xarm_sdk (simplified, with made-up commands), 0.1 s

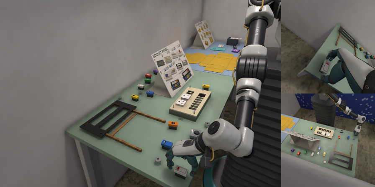R 592 -232 37, 0 0 -100, 12 -99 0, 62, tips 15 8 124, 24 85 126, 6 85 125, -10 40 66, -22 39 60. Base. Camera 1018 -58 599, -68 -55 -48, -61 79 -4
arm.set_servo_cartesian([592.1, -231.8, 37.0, -180.0, 0.0, 7.0])
arm.set_gripper_position(546)
arm.move_thumb(15.1, 8.5, 124.5)
arm.move_index(24.0, 85.0, 125.5)
arm.move_middle(6.4, 85.2, 125.3)
arm.move_ring(-9.8, 40.2, 65.8)
arm.move_little(-21.6, 39.3, 59.8)
base.move(0.0, 0.0, 0.0)

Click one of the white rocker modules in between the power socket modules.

arm.set_servo_cartesian([592.2, -232.0, 35.3, -180.0, -0.1, 7.0])
arm.set_gripper_position(550)
arm.move_thumb(15.3, 8.2, 124.5)
arm.move_index(23.9, 85.2, 125.6)
arm.move_middle(6.4, 85.4, 125.3)
arm.move_ring(-9.9, 40.1, 65.4)
arm.move_little(-21.4, 39.3, 59.9)
base.move(-0.1, 0.0, 0.0)
